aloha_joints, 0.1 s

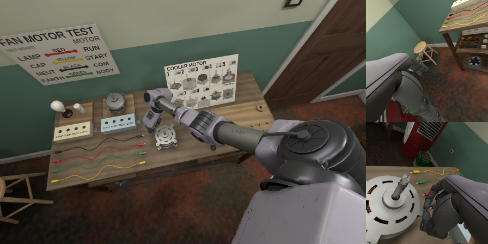R joints 34 11 41 47 -77 -98, 527 -273 79, 0 0 -100, 17 98 0, 0, tips 16 34 109, 21 53 110, 5 45 66, -12 41 59, -27 39 54. L joints -52 49 123 -4 -37 59, 265 414 197, 0 0 -100, -99 -14 0, 96, tips 15 12 123, 26 -105 124, 5 -106 125, -16 -106 122, -40 -102 103. Torso joints 662. Base. Head -57 65. Camera 193 -51 953, 23 -35 -91, -84 -54 0
[-0.912, 0.857, 2.142, -0.065, -0.650, 1.021, 1.00, 0.015, 0.012, 0.123, 0.026, -0.105, 0.124, 0.005, -0.106, 0.125, -0.016, -0.106, 0.122, -0.040, -0.102, 0.103, 0.589, 0.184, 0.711, 0.826, -1.343, -1.708, 0.00, 0.016, 0.034, 0.109, 0.021, 0.053, 0.110, 0.005, 0.045, 0.066, -0.012, 0.041, 0.059, -0.027, 0.039, 0.054, 0.662, 0.000, 0.000, 0.000, -0.995, 1.134]

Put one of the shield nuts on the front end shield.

[-0.914, 0.859, 2.142, -0.067, -0.649, 1.025, 1.00, 0.015, 0.012, 0.123, 0.026, -0.105, 0.124, 0.005, -0.106, 0.125, -0.016, -0.106, 0.122, -0.040, -0.102, 0.103, 0.580, 0.182, 0.724, 0.821, -1.331, -1.674, 0.00, 0.016, 0.039, 0.107, 0.021, 0.051, 0.108, 0.005, 0.045, 0.066, -0.012, 0.042, 0.059, -0.027, 0.039, 0.054, 0.662, 0.000, 0.000, 0.000, -0.995, 1.134]
